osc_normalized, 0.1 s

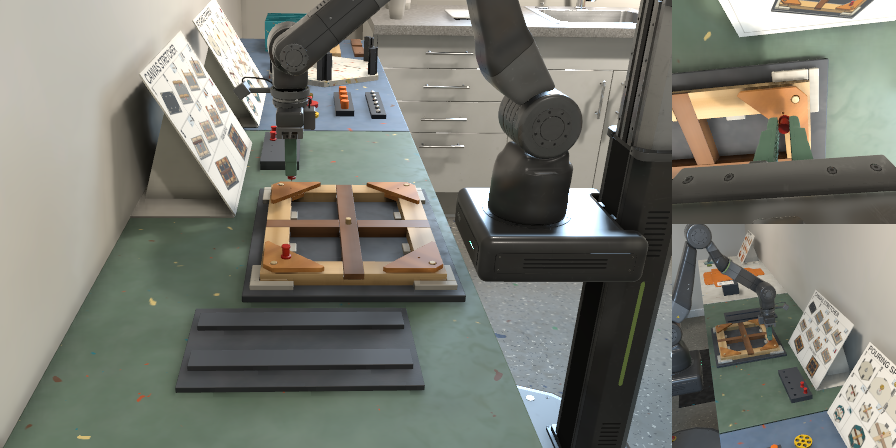R 508 -20 931, 0 0 -100, 0 -100 0, 12. Base. Camera 468 1238 1396, -3 -91 -42, -100 3 2

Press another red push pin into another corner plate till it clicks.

[0.004, 0.001, -0.022, 0.000, 0.000, 0.000, 1.00, 0.000, 0.000, 0.000]
